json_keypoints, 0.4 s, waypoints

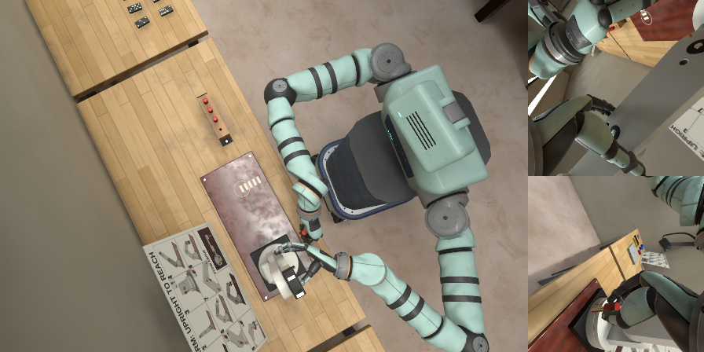R 479 140 954, 34 5 -94, -15 99 0, 11, tips 13 26 105, 18 50 105, 3 50 106. L 565 204 1113, 99 16 0, -16 99 0, 81, tips 13 11 103, 18 -89 104, 3 -89 105. Base. Camera 591 94 2055, -5 -14 -99, -94 34 0
{"right": {"points": [438.0, 133.7, 1066.6, 480.9, 124.3, 953.9, 476.4, 155.0, 953.9], "thumb": [13.2, 26.3, 104.6], "index": [18.1, 50.3, 105.1], "middle": [3.3, 49.7, 105.6]}, "left": {"points": [446.1, 185.5, 1112.7, 556.6, 254.1, 1112.9, 572.5, 154.7, 1112.8], "thumb": [12.8, 11.1, 103.0], "index": [17.8, -89.0, 104.1], "middle": [3.2, -89.2, 105.5]}, "base": [0.0, 0.0, 0.000]}

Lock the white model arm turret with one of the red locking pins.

{"right": {"points": [437.8, 133.7, 1066.8, 480.5, 125.9, 954.1, 476.4, 153.4, 954.1], "thumb": [13.8, 29.1, 103.9], "index": [18.0, 48.9, 104.6], "middle": [3.4, 48.6, 104.9]}, "left": {"points": [392.8, 187.3, 1116.1, 504.8, 253.5, 1116.8, 518.6, 153.9, 1116.2], "thumb": [12.9, 11.4, 102.7], "index": [17.7, -89.1, 104.0], "middle": [3.3, -89.3, 105.4]}, "base": [0.0, 0.2, 0.000]}
